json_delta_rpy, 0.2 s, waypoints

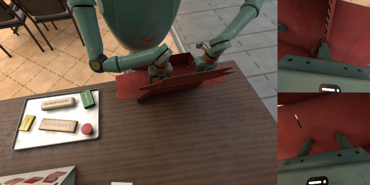R 323 -2 815, 1 0 -100, 13 99 0, 80. L 364 199 829, 0 -23 -97, 14 97 -22, 0. Base. Camera 729 -217 1482, -49 12 -86, 31 95 -5

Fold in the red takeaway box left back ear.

{"right": {"position": {"x": -2.7, "y": -0.4, "z": -8.3}, "rotation": {"roll": 0.0, "pitch": 0.2, "yaw": 0.0}}, "left": {"position": {"x": 2.5, "y": -34.1, "z": 1.1}, "rotation": {"roll": 4.6, "pitch": -4.9, "yaw": 0.3}}}
